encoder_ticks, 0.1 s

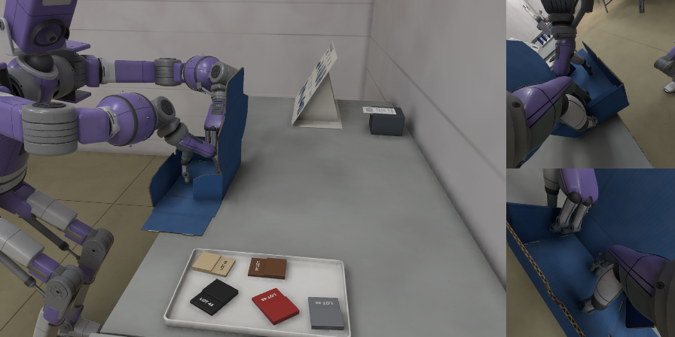R joints 129 36 -100 109 56 -60 62, 566 -34 797, 1 0 -100, 93 37 1, 65, tips 14 8 124, 21 88 126, 4 87 125, -12 88 121. L joints 118 39 -77 81 108 -76 -53, 571 107 828, 2 6 -100, 4 100 6, 5, tips 14 -37 124, 25 -57 125, 6 -56 123, -11 -43 54. Torso joints 260. Base. Camera 849 -1053 1300, -13 90 -41, 99 14 1
3515,2453,910,3284,2689,1364,2757,65,14,8,124,21,88,126,4,87,125,-12,88,121,3393,2487,1176,2969,3278,1187,1444,5,14,-37,124,25,-57,125,6,-56,123,-11,-43,54,260,0,0,2048

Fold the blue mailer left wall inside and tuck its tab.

3500,2451,900,3279,2673,1372,2761,62,15,9,124,21,87,126,5,87,125,-12,89,121,3376,2481,1170,2955,3273,1194,1432,0,17,-52,119,23,-50,123,6,-53,123,-10,-43,56,259,0,0,2048
